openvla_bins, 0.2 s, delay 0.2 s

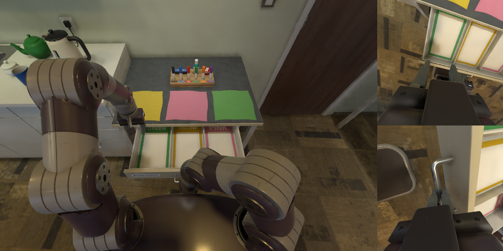R 1 293 890, -1 23 97, -2 -97 23, 12. L -227 17 757, -1 52 85, 100 -8 6, 50. Base. Head 0 54. Camera 1613, 0 -58 -81

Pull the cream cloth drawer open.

128 131 126 128 128 128 0 128 128 128 128 128 128 136 128 128 128 128 128
